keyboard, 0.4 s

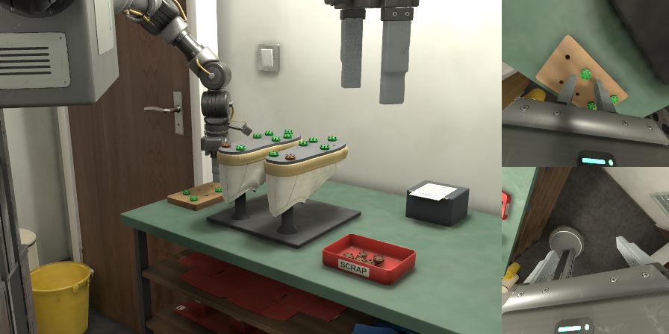R 119 68 562, 0 100 0, 13 0 -99, 110. L -101 444 1527, 0 100 -1, -16 -1 -99, 34. Camera 508, 0 26 96, 100 2 0

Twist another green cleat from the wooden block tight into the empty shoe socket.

L> d1 f1
